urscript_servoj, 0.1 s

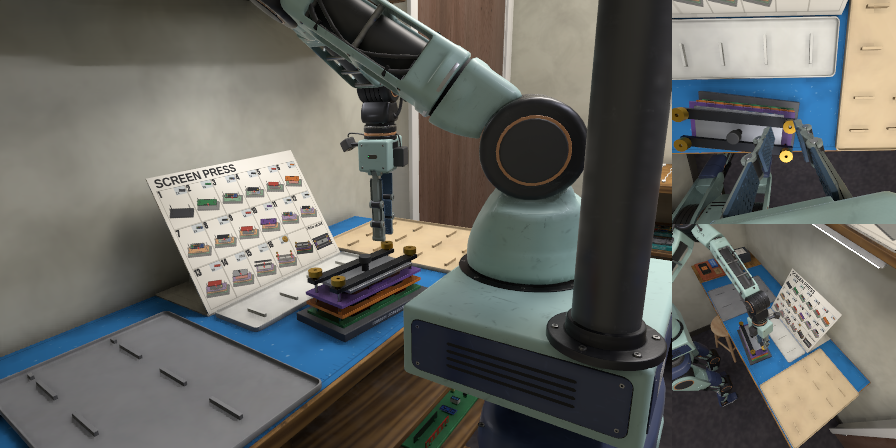R joints -20 54 -75 115 60 64 84, 390 -247 140, 0 0 -100, 24 -97 0, 37. Torso joints 429. Base. Camera -140 562 430, 60 -75 -28, -79 -62 -5
servoj([-0.3470, 0.9372, -1.3062, 2.0007, 1.0482, 1.1144, 1.4583])
rq_move(187)
set_torso([0.429])
set_base([0.000, 0.000, 0.0000])

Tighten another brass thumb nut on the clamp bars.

servoj([-0.3727, 0.8396, -1.2562, 2.0178, 0.9563, 1.0495, 1.0397])
